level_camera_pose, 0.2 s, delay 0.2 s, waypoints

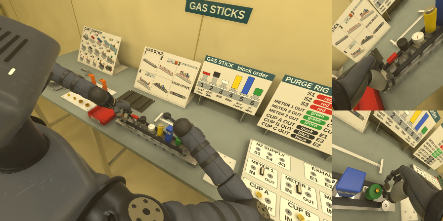R 160 613 467, 1 100 0, 73 -1 68, 13, tips 13 27 124, 20 65 125, 6 45 63, -10 43 56, -22 42 51. L -172 613 607, 0 100 0, -67 0 -74, 11, tips 25 -30 123, 15 -66 125, 6 -45 63, -10 -41 56, -22 -42 51. Base. Camera 1520, 5 66 75, 100 -8 0
R540653367501600500573499568013t500500500i500500500m500500500r500500500l500500500 L457653402500600500433500426011t500500500i500500500m500500500r500500500l500500500 B500500500

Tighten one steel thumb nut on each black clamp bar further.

R540653367500600500516500599012t500499500i499500500m500500501l501499500 L457653402500600499493499400011 B500500499
